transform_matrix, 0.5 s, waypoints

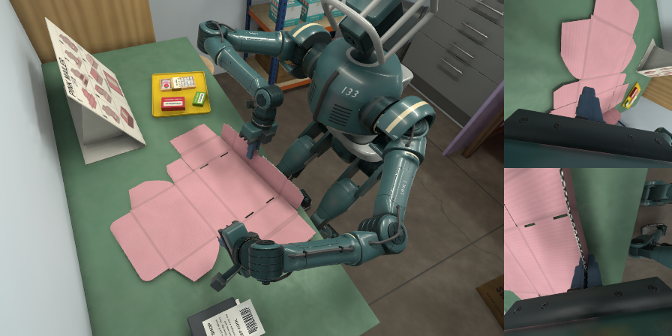R 366 -36 51, 24 5 -97, -96 -12 -24, 3. L 598 196 96, 5 -65 -76, 4 -76 65, 0. Base. Camera 767 487 823, -38 -49 -79, -84 54 7
right matrix: 0.124 -0.963 0.239 0.366 -0.992 -0.115 0.050 -0.036 -0.020 -0.243 -0.970 0.051; gripper: 0.003
left matrix: 0.998 0.040 0.047 0.598 0.061 -0.756 -0.652 0.196 0.010 0.654 -0.757 0.096; gripper: 0.000
base: 0.000 0.000 0.000

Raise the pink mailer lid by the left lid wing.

right matrix: 0.015 -0.972 0.235 0.336 -0.997 0.005 0.082 -0.041 -0.081 -0.235 -0.969 0.063; gripper: 0.000
left matrix: 0.994 0.075 0.078 0.604 0.108 -0.689 -0.717 0.191 0.000 0.721 -0.693 0.067; gripper: 0.001
